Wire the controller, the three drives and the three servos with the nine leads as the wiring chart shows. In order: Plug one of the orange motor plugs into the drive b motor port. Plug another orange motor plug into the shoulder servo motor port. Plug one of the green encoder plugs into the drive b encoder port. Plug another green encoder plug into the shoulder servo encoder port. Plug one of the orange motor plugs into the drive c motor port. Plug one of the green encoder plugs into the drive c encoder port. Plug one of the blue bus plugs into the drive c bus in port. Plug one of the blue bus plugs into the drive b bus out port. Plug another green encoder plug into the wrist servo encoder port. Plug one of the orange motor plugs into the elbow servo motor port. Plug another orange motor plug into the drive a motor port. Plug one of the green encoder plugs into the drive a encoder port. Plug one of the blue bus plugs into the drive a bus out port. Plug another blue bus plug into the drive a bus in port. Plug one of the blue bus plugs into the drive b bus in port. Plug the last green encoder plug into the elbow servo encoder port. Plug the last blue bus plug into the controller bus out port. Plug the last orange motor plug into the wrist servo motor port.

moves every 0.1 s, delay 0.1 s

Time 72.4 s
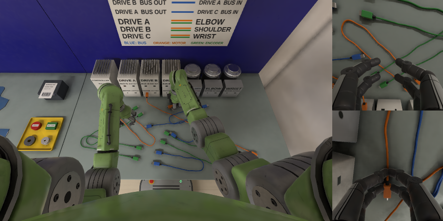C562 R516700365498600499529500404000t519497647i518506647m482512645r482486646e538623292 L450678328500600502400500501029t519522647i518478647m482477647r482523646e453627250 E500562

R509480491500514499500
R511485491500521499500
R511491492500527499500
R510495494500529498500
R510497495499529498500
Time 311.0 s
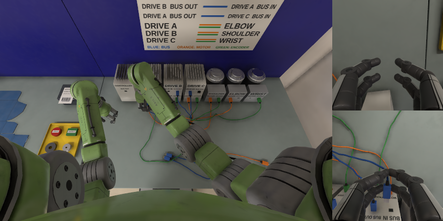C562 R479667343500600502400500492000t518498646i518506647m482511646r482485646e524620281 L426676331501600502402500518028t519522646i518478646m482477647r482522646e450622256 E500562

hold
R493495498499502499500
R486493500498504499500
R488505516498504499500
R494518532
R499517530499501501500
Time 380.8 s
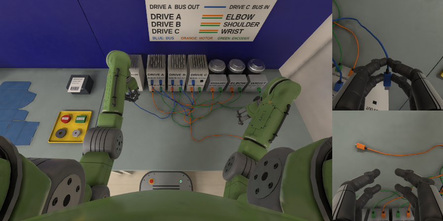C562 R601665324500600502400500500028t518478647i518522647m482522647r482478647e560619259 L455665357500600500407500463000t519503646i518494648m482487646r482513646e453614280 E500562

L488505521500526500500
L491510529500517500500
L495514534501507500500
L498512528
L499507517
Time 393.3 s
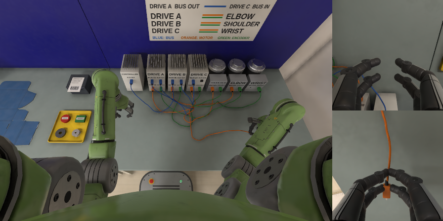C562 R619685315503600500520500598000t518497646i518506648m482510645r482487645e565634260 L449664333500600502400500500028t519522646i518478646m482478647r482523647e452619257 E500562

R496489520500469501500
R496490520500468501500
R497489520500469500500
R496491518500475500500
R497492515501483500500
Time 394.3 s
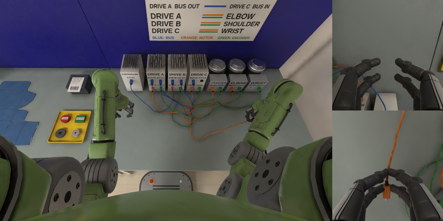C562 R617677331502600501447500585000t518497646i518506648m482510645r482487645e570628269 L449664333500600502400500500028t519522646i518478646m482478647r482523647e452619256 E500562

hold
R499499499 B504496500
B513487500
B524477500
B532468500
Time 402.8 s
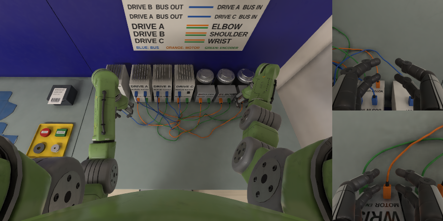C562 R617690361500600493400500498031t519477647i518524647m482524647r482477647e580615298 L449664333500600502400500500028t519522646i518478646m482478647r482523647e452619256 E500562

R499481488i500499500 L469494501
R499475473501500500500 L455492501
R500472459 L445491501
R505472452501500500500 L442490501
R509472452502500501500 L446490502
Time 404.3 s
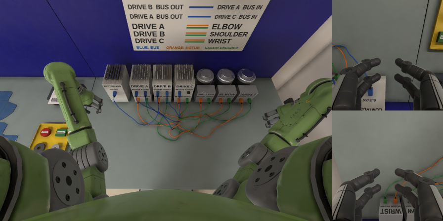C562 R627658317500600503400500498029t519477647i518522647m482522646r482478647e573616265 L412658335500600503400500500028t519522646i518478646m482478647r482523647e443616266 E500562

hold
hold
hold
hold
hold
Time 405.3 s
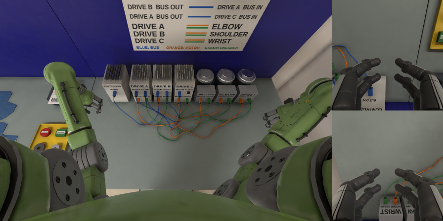C562 R627658317500600503400500498029t519477647i518522647m482522646r482478647e573616265 L413658335500600503400500500028t519522646i518478646m482478647r482523647e443616266 E500562

hold
hold
hold
hold
hold
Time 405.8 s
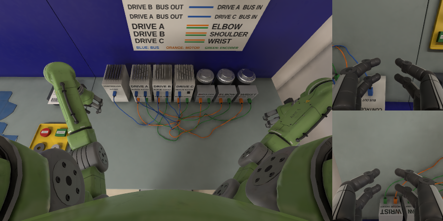C562 R627658317500600503400500498029t519477647i518522647m482522646r482478647e573616265 L412658335500600503400500500028t519522646i518478646m482478647r482523647e443616266 E500562

done
